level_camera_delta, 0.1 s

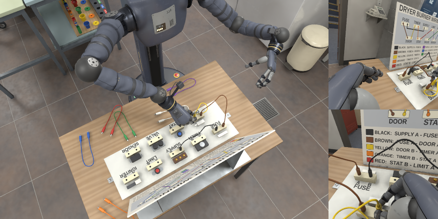R 95 1071 515, 53 80 29, 43 3 -90, 1, tips 15 34 125, 16 57 126, 7 44 68, -10 41 60, -21 40 55. L 380 992 690, -76 59 -27, -27 9 96, 96, tips 15 12 123, 21 -106 124, 4 -106 125, -13 -107 122, -28 -104 102. Camera 1131, -4 89 46, 100 4 0

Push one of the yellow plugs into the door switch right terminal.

R500503500500500499499t500506498i501495498m500500500r500500499l501500499 L500500500
